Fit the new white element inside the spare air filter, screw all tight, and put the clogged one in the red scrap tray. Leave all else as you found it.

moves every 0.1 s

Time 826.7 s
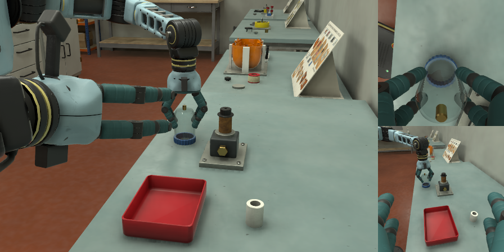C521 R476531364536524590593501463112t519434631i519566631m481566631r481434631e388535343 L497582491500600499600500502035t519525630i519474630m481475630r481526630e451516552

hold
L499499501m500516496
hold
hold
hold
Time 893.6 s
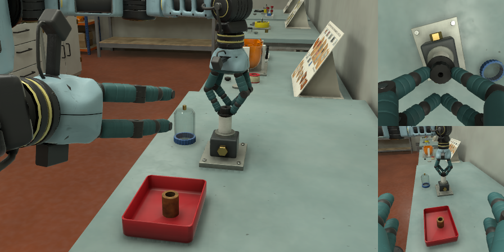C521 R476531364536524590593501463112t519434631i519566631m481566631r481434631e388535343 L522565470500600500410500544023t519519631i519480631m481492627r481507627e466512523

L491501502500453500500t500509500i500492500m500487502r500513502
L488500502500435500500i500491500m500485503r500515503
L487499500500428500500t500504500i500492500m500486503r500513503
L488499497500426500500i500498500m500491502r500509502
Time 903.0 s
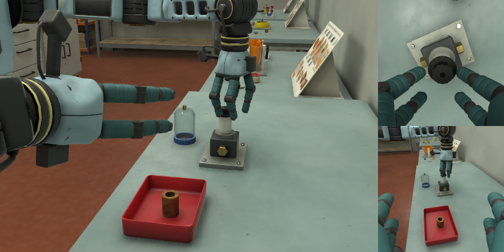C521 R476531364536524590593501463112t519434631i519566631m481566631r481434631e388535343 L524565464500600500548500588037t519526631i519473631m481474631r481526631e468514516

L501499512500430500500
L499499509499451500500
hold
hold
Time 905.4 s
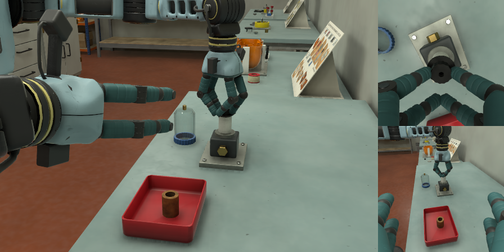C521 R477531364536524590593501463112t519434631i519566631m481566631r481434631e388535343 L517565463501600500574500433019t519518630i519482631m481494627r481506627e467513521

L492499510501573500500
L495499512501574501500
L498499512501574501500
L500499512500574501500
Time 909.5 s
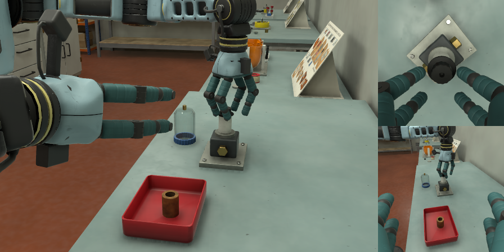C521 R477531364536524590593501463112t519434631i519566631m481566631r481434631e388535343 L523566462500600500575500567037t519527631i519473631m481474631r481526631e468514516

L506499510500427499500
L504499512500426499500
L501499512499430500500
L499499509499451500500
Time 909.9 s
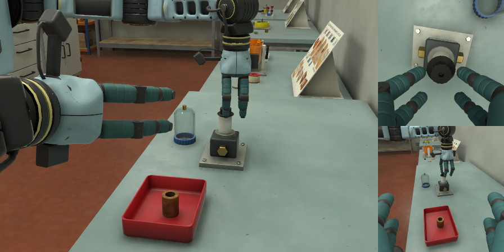C521 R476531364536524590593501463112t519434631i519566631m481566631r481434631e388535343 L525565466500600500498500600037t519527631i519473631m481474631r481526631e468514517

L499499505500475500500
hold
L499500500
hold
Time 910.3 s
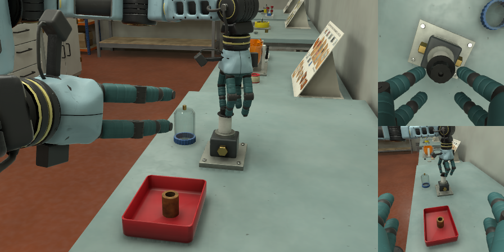C521 R477531364536524590593501463112t519434631i519566631m481566631r481434631e388535343 L525566467500600501485499599037t519527631i519473631m481474631r481526631e468514518

Lt500495500i500506500m500505500r500495500
L498499500499501500500t500489500i500512500m500511500r500489500
Lt500489500i500512500m500511500r500489500
L498498500499501500500t500495500i500505500m500505500r500495500
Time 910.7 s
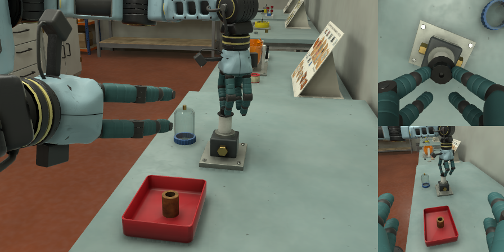C521 R476531364536524590593501463112t519434631i519566631m481566631r481434631e388535343 L525565467500600500486500599022t519519631i519481632m481483631r481517631e467514518

L499499499499505500500t499498499i500505498m500504498r500496498
L499499496500524500500t500493496i500513494m500510495r500490495
L498500492500547500500t500488495i500520491m500517492r500484492
L496499490500565499500t500488495i500518492m500514494
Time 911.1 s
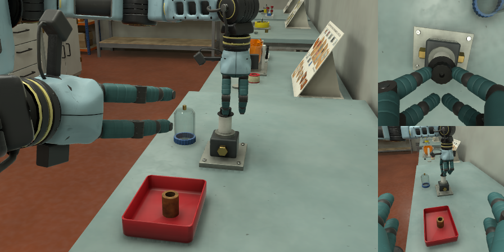C521 R477531364536524590593501463112t519434631i519566631m481566631r481434631e388535343 L525566465500600500510500599020t519519630i519483631m481491627r481509627e468514517

L494499490500572499500t500486495i500520492m500510496r500490496
L491498491500574499500
L490498492500574500500
L488499494500573500500
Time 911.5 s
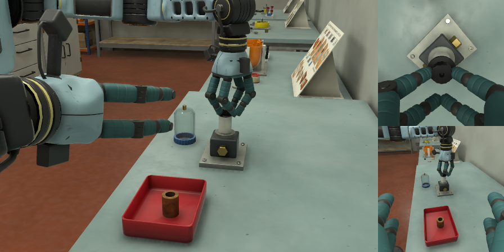C521 R477531364536524590593501463112t519434631i519566631m481566631r481434631e388535343 L522566462500600499589500546020t519519630i519483631m481494626r481506626e468514517

L487499496500573500500
L487499499500574500500
L487499502500574500500
L487499504500574500500
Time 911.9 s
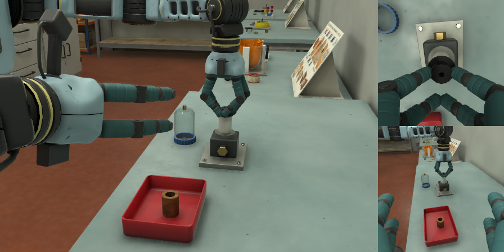C521 R477531364535524590593501463112t519434631i519566631m481566631r481434631e388535343 L519566462500600499596500471019t519518630i519483631m481494626r481506626e467514519

L488499506500574499500
L490499508500574499500
L492499510500574500500
L495499511500574500500
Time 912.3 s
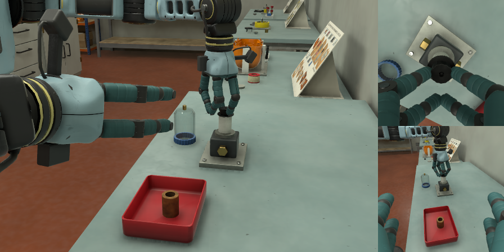C521 R477531364535524590593501463112t519434631i519566631m481566631r481434631e388535343 L516566465500600500527499404019t519518630i519483631m481494626r481506626e466514524

L497499511500574500500
L500499511500574500500
L502499511500574500500
L505499510500574500500
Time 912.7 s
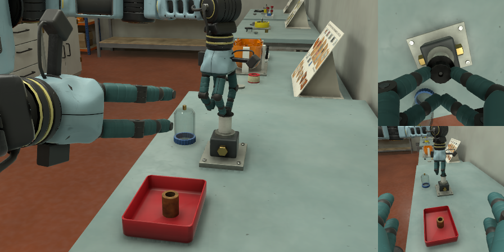C521 R477531364536524590593501463112t519434631i519566631m481566631r481434631e388535343 L517566469500600500442500418019t519517630i519482631m481494626r481506626e465514526

L507499508500573499500e500496500
L508499506500573499500e502494496
L509499503500574500500e503497491
L510499501500574500500e504499488
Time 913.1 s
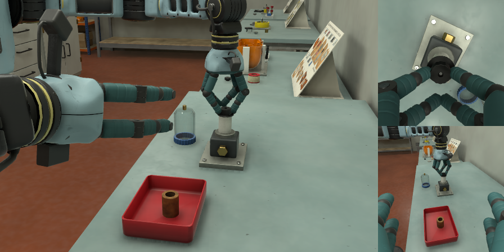C521 R477531364536524590593501463112t519434631i519566631m481566631r481434631e388535343 L520566471500600500400500493019t519517630i519482631m481494626r481506626e466512526

L510499499500570500500t499488496i500522490e503499488
L506499498500549499500
L502499498500526499500
hold
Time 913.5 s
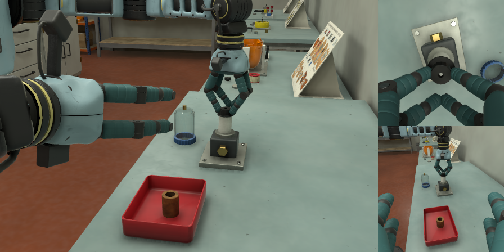C521 R477531364536524590593501463112t519434631i519566631m481566631r481434631e388535343 L522566470500600499411500545019t518518630i519482631m481494626r481506626e466512524

hold
hold
L498499500500499500500t500491497i500517493m500506497r500494497
Lt500497499i500506498m500502499r500498499
L498499500500499500500t500501500i500499500m500499500r500501500
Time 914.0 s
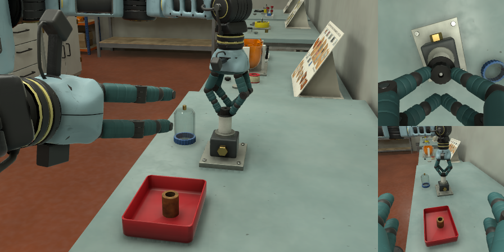C521 R477531364536524590593501463112t519434631i519566631m481566631r481434631e388535343 L522566470500600499411501546020t518518630i519482631m481494627r481506626e466512524

L498499501500495500500t500503500i500497500m500497500r500503500
L495499502500475500500t500505500i500495500m500495500r500505500
L491499502500453500500t500509501i500492500m500486503r500514503
L488500502500435501500t500506501i500494500m500485504r500515504
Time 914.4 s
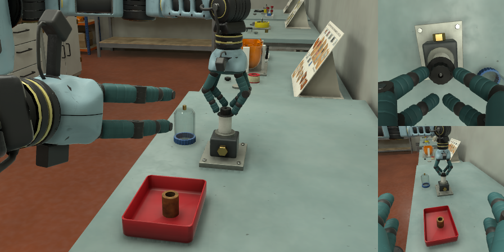C521 R476531364536524590593501463112t519434631i519566631m481566631r481434631e388535343 L521566470500600500403500522031t518523630i519477631m481488627r481512627e466512525

L487500500500429501500i500497500m500487504r500513504
L488499498500427501500m500492502r500508502
L489499495500426500500m500495501r500505501
L490499493500426500500
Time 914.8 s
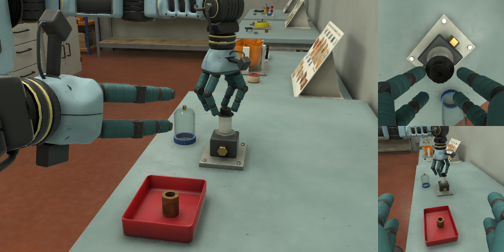C521 R476531364536524590593501463112t519434631i519566631m481566631r481434631e388535343 L518566470500600500414500450037t518527631i519473631m481476631r481524631e465513527

L492500491500426500500m500498500
L494500489500427500500
L497499488500426500500r500501500
L500499488499426500500
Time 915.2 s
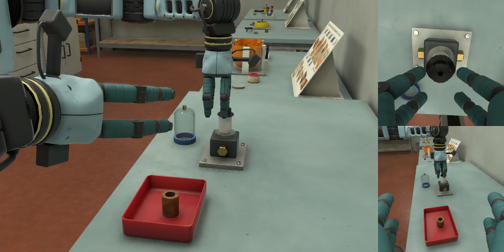C521 R476531364536524590593501463112t519434631i519566631m481566631r481434631e388535343 L516566466500600500496500400037t518527631i519473631m481474631r481526631e466514525

L502499489499426500500
L504500491500427500500e503499487
L506500492500427500500e504497485
L508499493500427500500e504497484
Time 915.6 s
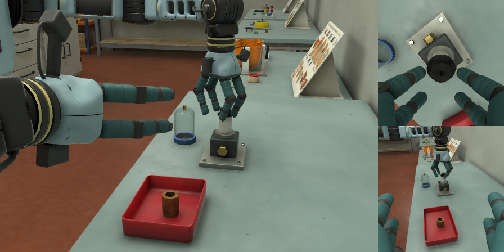C521 R476531364536524590593501463112t519434631i519566631m481566631r481434631e388535343 L517566462500600500575500434037t518527631i519473631m481474631r481526631e467514521

L510499495500426500500e503500484
L511499498500426500500
L511499501500426500500
L510499504500427500500
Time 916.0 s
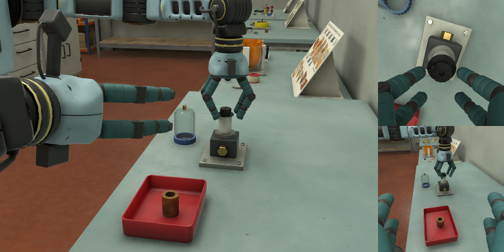C521 R477531364536524590593501463112t519434631i519566631m481566631r481434631e388535343 L521566461500600500599500516037t518527631i519473631m481474631r481526631e468514517

L509499506500427500500
L507500509500427500500
L506500511500426500500
L503500512500426500500
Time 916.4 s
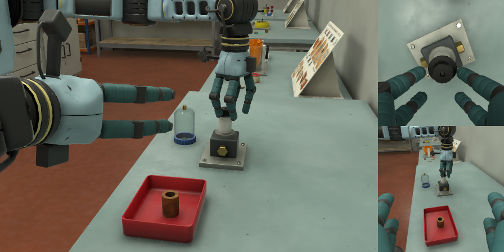C521 R476531364536524590593501463112t519434631i519566631m481566631r481434631e388535343 L524566463500600500559500580037t518527631i519473631m481474631r481526631e468514516

L501499512500430500500
L499499508500451500500
L499499504
hold
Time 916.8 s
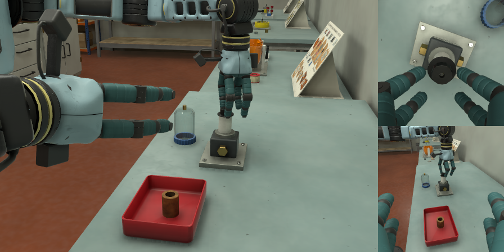C521 R476531364536524590593501463112t519434631i519566631m481566631r481434631e388535343 L525566466500600500488500599037t518527631i519473631m481474631r481526631e467515518

hold
hold
L499500501t500488500i500512500m500512500r500488500
L499500502
